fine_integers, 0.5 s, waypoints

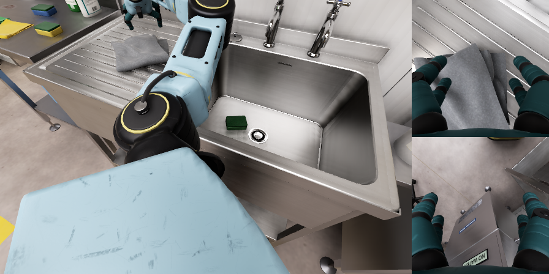R 418 -242 1033, 0 0 -100, 0 100 0, 112, tips 19 -66 131, 19 66 131, -19 66 131, -19 -66 131. L 122 866 1004, 10 61 -79, 99 -16 1, 90, tips 19 53 132, 19 -53 131, -19 -53 131, -19 53 131. Camera 77 71 1298, 20 56 -80, 94 -34 0
41776,-24156,103338,5,-31396,29,11170,1858,-6589,13114,1857,6579,13117,-1857,6577,13118,-1857,-6575,13119,12230,86640,100447,-19977,-17105,-6943,8998,1866,5298,13156,1857,-5320,13092,-1857,-5327,13108,-1857,5314,13093

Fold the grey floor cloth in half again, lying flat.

41791,-24154,103329,-5,-31393,4,11170,1858,-6583,13116,1857,6567,13123,-1857,6567,13123,-1857,-6567,13123,12020,88079,99523,-19520,-17122,-7069,7309,1866,4267,13154,1857,-4520,13124,-1857,-4579,13143,-1857,4513,13125
